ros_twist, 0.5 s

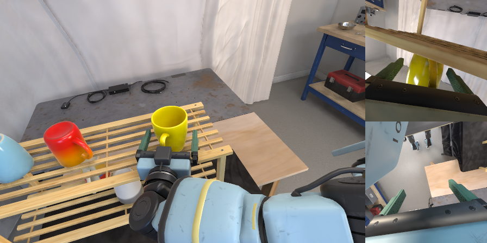R 299 13 496, 0 0 -100, 0 100 0, 110. L 291 655 341, 92 -38 1, 38 92 0, 110. Camera -88 713 702, 75 -18 -64, -29 -95 -7

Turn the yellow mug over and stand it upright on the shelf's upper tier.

right_twist: {linear: {x: 0.000, y: 0.000, z: 0.000}, angular: {x: 0.00, y: 0.00, z: 0.00}}
right_gripper: {position: 0.110}
left_twist: {linear: {x: -0.132, y: 0.055, z: 0.013}, angular: {x: 0.00, y: 0.00, z: 0.00}}
left_gripper: {position: 0.110}
